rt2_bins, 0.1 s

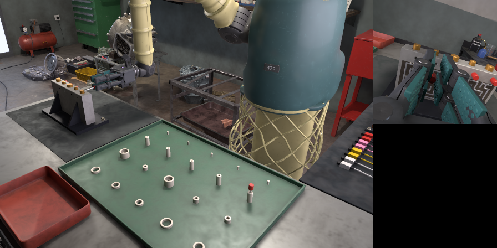R 620 -508 125, 99 -15 -2, -15 -99 0, 11. Camera 1323 344 522, -74 -48 -48, -55 84 0

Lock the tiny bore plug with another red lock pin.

0 129 127 128 128 128 128 240
